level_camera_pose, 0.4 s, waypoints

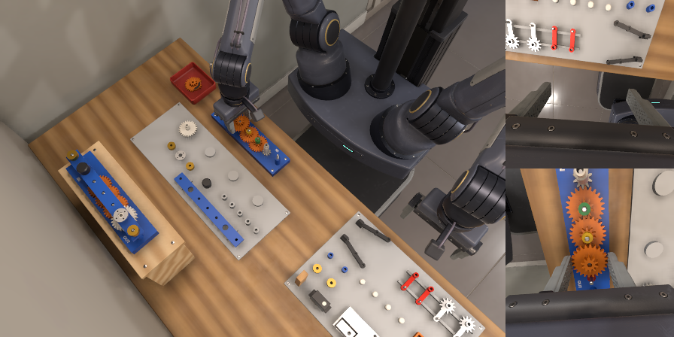R -77 940 554, 0 100 0, -74 0 -68, 50. L 323 821 214, 0 100 0, -70 0 71, 110. Base. Camera 990, -4 91 41, 100 4 0
R481735388500600500426500432050 L581705304500600500430500571110 B500500500

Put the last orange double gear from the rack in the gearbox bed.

R481737388500600500426500432047
